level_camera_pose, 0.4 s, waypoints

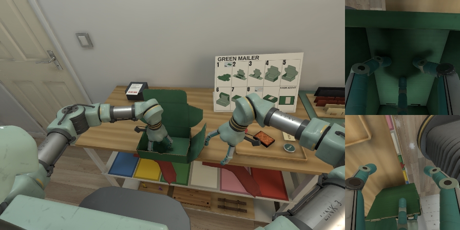R 125 606 422, -30 95 7, -79 -21 -58, 101, tips 0 -65 150, 48 28 151, -47 27 152. L -135 689 513, -1 100 0, -34 0 94, 48, tips 0 32 147, 29 -17 147, -27 -15 146. Base. Camera 1506, -8 69 72, 99 11 0
R531651355470595507421479442101t500500500i500500500m500500500 L466672378499600500466500594048t500500500i500500500m500500500 B500500500

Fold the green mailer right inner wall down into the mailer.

R521649363466594507429479433110t500501497i504502496m493504494 L466675378500600500465500594048t500500499i495496501m499502500
